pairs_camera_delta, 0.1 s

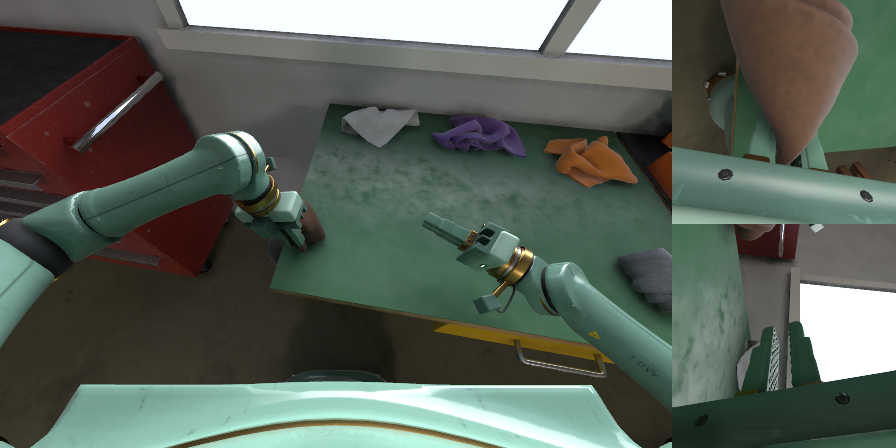R 174 -3 444, -80 -50 33, -20 -30 -93, 12. L -85 32 500, 30 57 77, 93 -1 -36, 12. Base. Head 0 57. Camera 1281, 0 -54 -84

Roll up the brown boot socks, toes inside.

L: position x=+16 y=+10 z=+10 rotation rx=-1.0 ry=+4.6 rz=-3.0 grip=-4 | base forward=+0 left=+0 turn_left=+0.0 | head pan=+0.2 tilt=-0.1
